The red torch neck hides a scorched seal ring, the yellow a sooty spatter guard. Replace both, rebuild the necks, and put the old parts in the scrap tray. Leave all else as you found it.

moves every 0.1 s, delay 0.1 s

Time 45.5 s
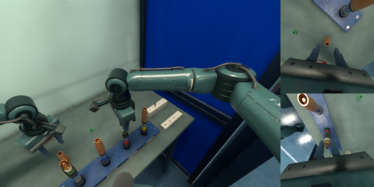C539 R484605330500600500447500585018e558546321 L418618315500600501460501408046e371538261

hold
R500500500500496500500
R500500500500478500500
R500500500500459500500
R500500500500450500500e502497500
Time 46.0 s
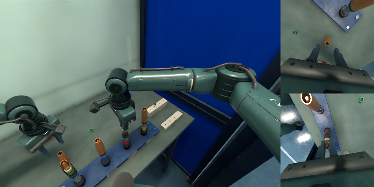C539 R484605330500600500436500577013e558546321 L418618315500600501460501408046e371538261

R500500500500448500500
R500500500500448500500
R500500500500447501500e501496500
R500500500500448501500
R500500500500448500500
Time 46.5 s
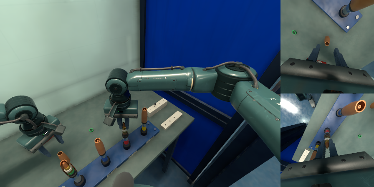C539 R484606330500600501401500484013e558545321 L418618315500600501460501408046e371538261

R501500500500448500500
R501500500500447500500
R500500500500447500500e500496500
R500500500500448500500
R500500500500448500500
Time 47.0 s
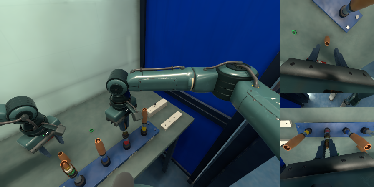C539 R484606330500600501457501409013e559544321 L418618315500600501460501408046e371538261

R500500501500448500500
R500500501500447500500e500497500
R500500500500447500500
R500500500500448500500
R500500500500448500500
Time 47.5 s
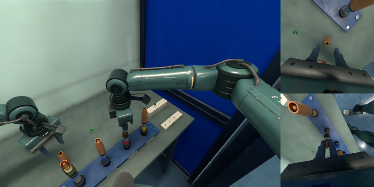C539 R484606330500600501551501414013e558543321 L418618315500600501460501408046e371538261

R500500500500448500500e501498500
R500500500500448500500
R500500500500448500500
R500500500500448500500e499498500
R500500500500447500500
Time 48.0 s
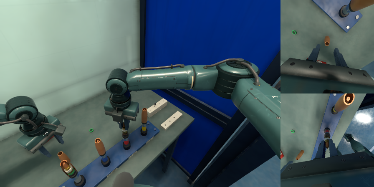C539 R484606330500600501600500492013e558543321 L418618315500600501460501408046e371538261

R500500500500448500500
R500500500500448500500
R500500500500447500500e501498500
R500500500500447500500
R500500499500451500500
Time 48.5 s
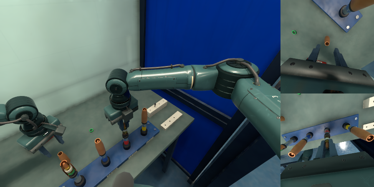C539 R484606330500600501570499572013e558542321 L418618315500600501460501408046e371538261

R500499499500470500500
R500497500500489500500
hold
hold
hold
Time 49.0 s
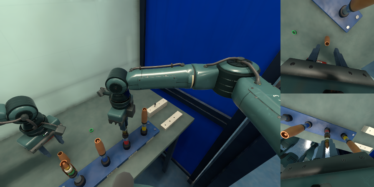C539 R484605330500600501530499595013e558542321 L418618315500600501460501408046e371538261

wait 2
R500488500 L513495503500503500488
R502476501500501500500e502484500 L526490506500505500500
R511467510500506500500 L537487509500507500500
R522465520500512500500 L544485511500508500500e519491534
R531470527499515500500 L547484511500509500500e524489537
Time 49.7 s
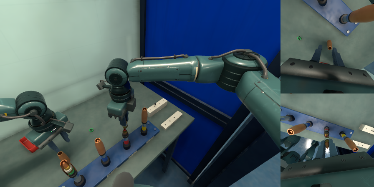C539 R487594333500600501536499593013e563534321 L430613318500600501453501412034e377536272

R536478532500515500500 L547485511500509500500e526491535
R538484534500515500500 L547486511500509500500e529494534
R540487535500515500500 L547486511500509500500e532495533
R541491535500515500500 L547487511500509500500e534495531
R540494534500515500500 L547489511500508499500e535495528
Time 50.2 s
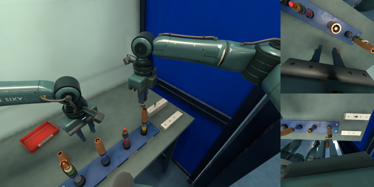C539 R507584350500600500560500580013e577531318 L456605323500600501439500421034e393532291

R534499530501513500500 L548490512500508499500e539496527
R526504524501510500500 L547493511500509500500e539498524
R515504513 L545501510501509500500e539502521
R505501504500502500500 L540510509500508500500e538507518
L524520506500505500500
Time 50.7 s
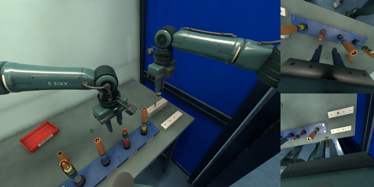C539 R521584362499600501573500568013e581532317 L481603329500600501427500432034e414532303

L508525502
R499500500 L500523500
L499517500
L499509500
L500503500
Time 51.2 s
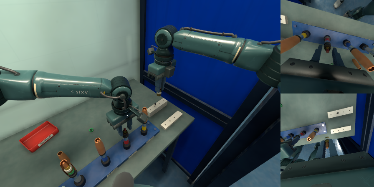C539 R521584362499600501574500568013e581532317 L485613330500600500425500434034e417537305

hold
hold
hold
L500500500500500500482
hold
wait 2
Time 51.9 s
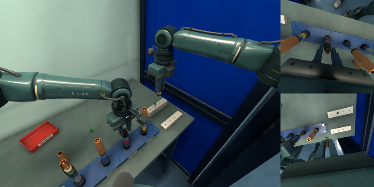C539 R521584362499600501574500568013e581532317 L485613330500600501425500434021e417538305

hold
hold
L500490500500500500495
L500472500
L488466501
L468476502501500500500
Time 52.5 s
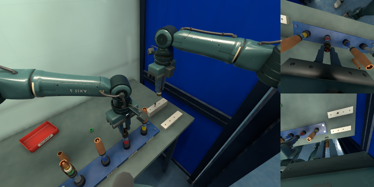C539 R521584362499600501574500568013e581532317 L484606330500600501425501434020e414533303

L452491504501500501500
L445501505501500501500
L444506505501500501500e462499476
L446509504501500501500
L446510505501500502500
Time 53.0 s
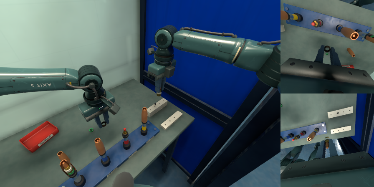C539 R521584362499600501574500568013e581532317 L458604333499600503425501434020e394532291

L445512505501500502500
L446512504501500501500
L446513504502500501500
L446513505
L445514505501500502500e483502477
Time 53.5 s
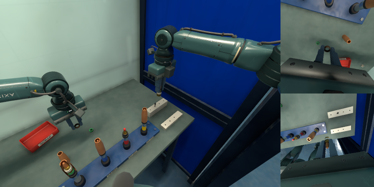C539 R521584362499600501574500568013e581532317 L429610335497600506425502434020e380536277

L447515504501500502500
L447515505502499501500
L447516505502499501500
L447517504
L447518505502500502500
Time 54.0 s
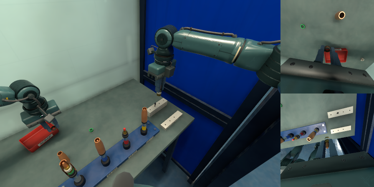C539 R521583362499600501574500568013e581532317 L400618338495600508425502434020e374539268

L447519505
L450521505502500501500
L451523504502500501500
L458523503e503508504
L471521503501500501500
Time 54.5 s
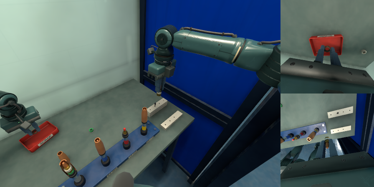C539 R521584362499600501574500568013e581532317 L372630340493599511425502434020e373544266

L485515502
L495507501501500501500
hold
hold
hold
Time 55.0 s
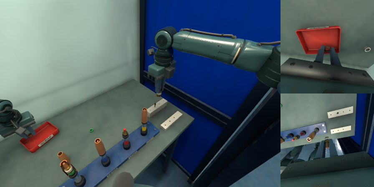C539 R521584362499600501574500568013e581532317 L367636341492599512425502434020e374547267

hold
L504507500
L508514500
L506520500
L502522500
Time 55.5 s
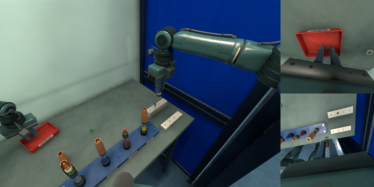C539 R521584362499600501574500568013e581532317 L369641341492599512425502434020e375549269

L500518500
L500511500
hold
hold
hold
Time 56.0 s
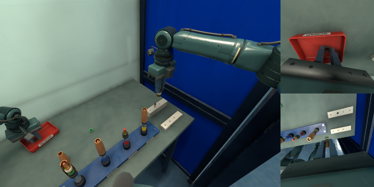C539 R521584362499600501574500568013e581532317 L369646341492599512425502434020e376552270

L500501500500500500514
hold
hold
hold
L500497500
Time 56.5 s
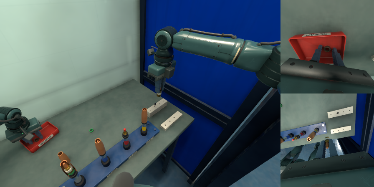C539 R521584362499600501574500568013e581532317 L369646341492599512425502434034e377552270

L500483500
L502469501
L517468503499500499500
L533475506498500498500
L544485509497500498500
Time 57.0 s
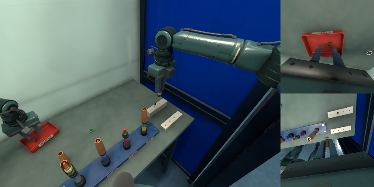C539 R521584362499600501574500568013e581532317 L376634342493599511425502434034e375546269

L548493510497500498500
L551498511497500498500e514496522
L551501511498500498500
L550502510498500498500
L550504509497500498500
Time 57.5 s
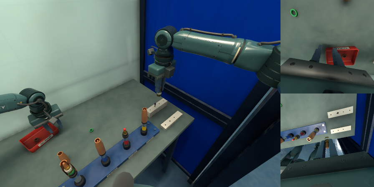C539 R521584362499600501574500568013e581532317 L402632348497600507425502433034e382545280

L550506510498500498500
L549507511498500498500
L548509510498500498500
L545510509498500498500
L535511507
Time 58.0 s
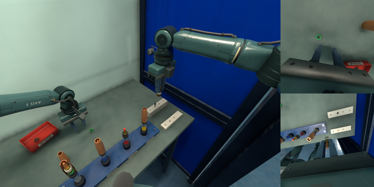C539 R521584362499600501574500568013e581532317 L428636353500600502426501433034e395549292

L523511505499500499500
L510507503
hold
hold
hold
hold
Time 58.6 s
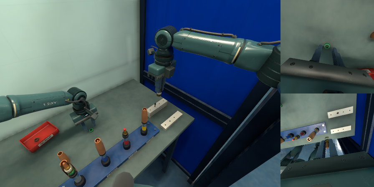C539 R521584362499600501574500568013e581532317 L434639354501600501426501433034e400552295

L499512501
L499523502
L500522501
L500512501e505504502
L500505500
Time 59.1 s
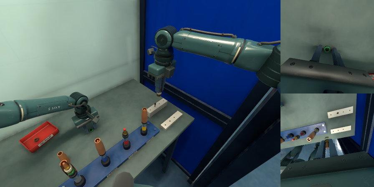C539 R521584362499600501574500568013e581532317 L434647355501600501426501433034e403556296

hold
hold
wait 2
L500500500500500500482
hold
hold
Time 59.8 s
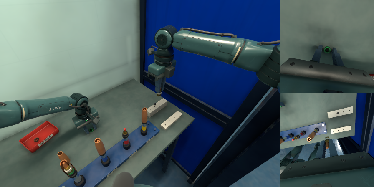C539 R521584362499600501574500568013e581532317 L434647355501600501426501433023e403556296

hold
hold
L500500500500500500496
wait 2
L500488500
L501474499
L507462497
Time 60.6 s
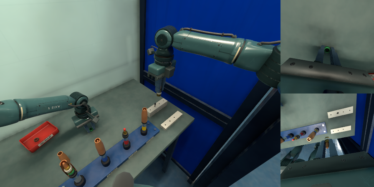C539 R521584362499600501574500568013e581532317 L434642355501600502426502433019e401553295

L516458492
L525459488
L531463485
L535468482
L537471481
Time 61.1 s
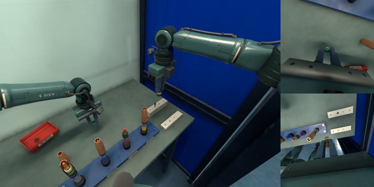C539 R521584362499600501574500568013e581532317 L448621348501600502426502433019e399541295

L540473481e511483507
L541475481e515484509
L542478480e518486510
L542479479
L542482479
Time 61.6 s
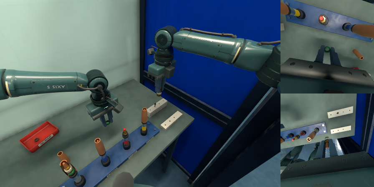C539 R521584362499600501574500568013e581532317 L470609337501600501426502433019e407534300

L540485480
L532492485
L522497489
L511500494
hold
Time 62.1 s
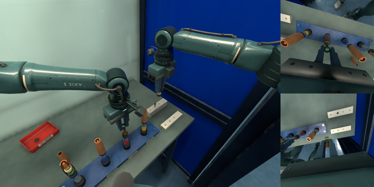C539 R521584362499600501574500568013e581532317 L485605330501600501426501433019e416532304

hold
hold
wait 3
L500508500
L500516500500501501500
L500518500
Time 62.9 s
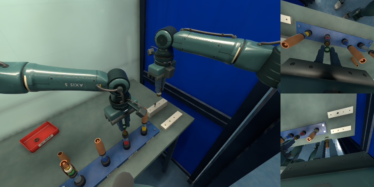C539 R521584362499600501574500568013e581532317 L485607330501600501425501433019e416534304

L500516500
L501514500
L501512499
L500507500
hold
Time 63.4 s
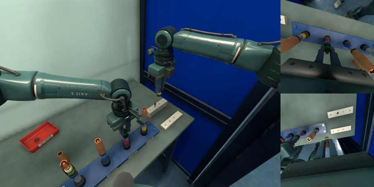C539 R521584362499600501574500568013e581532317 L485615330500600501425501434019e417537305

hold
hold
L500501500500500500527
hold
hold
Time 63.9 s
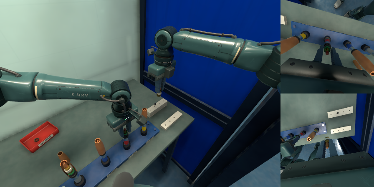C539 R521584362499600501574500568013e581532317 L485615330501600501425501434034e417537305

hold
hold
hold
L500490500
L500471500
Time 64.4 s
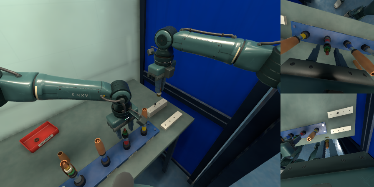C539 R521584362499600501574500568013e581532317 L485613330500600501425501434046e417537304

R494500494500498500500 L489464498500498500500e487477493
R483502485500493499500 L471473493500494500500
R471503475500489499500 L456488489500491500500
R463505469500487500500 L449500488500491500500
R461507466500486500500 L448508488500491500500
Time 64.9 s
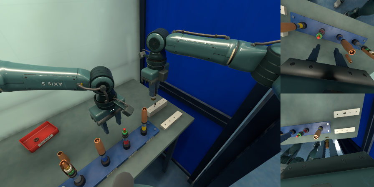C539 R512585355500600501565499576013e579532318 L471602327501600502431502427046e406529299

R461509465500485500500e476501506 L449512488499491500500
R460511465500484500500e475501505 L449514488499491500500
R461513466499485500500e471505505 L450516488500491500500
R465519469499485500500e472509504 L450518488500491500500
R471526475500486501500 L451519489500491500500
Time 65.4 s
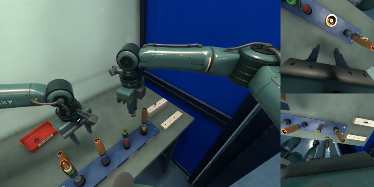C539 R489592335501600501539499592013e563535321 L441610320501600502446502416046e381533278

R480528482500489501500 L452521489500491500500
R491524492 L454523489499491501500e480507468
R498516499 L462523491499492501500
R501507501 L474521495500494501500
L487516497500497500500
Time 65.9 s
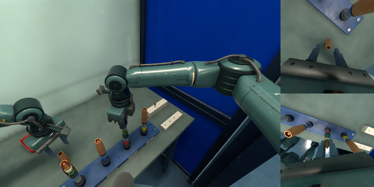C539 R484603330500600500530500595013e558541322 L420621315501600501458501409046e373538265

L495507499
hold
hold
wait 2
R500501500
R500503500 L500502500
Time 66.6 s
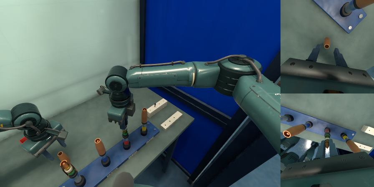C539 R484603330500600501530500595013e558541321 L418624315501600501460501408046e372539263

R500505500 L500512501
R500505500 L499524501
L499531501
L500533500
L500529500
